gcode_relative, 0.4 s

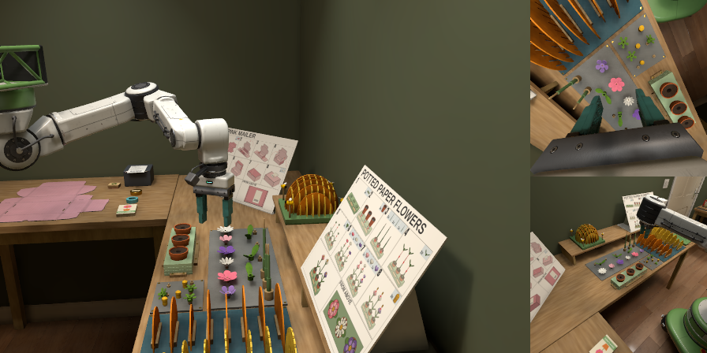R 456 -508 986, 0 1 -100, -1 100 1, 59. Base. Camera -579 -1016 1445, 90 32 -29, 33 -94 -1

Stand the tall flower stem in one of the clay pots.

G91 G1 X59.1 Y-69.2 Z20.4 A-0.3 B0.2 C-0.1 S24.2
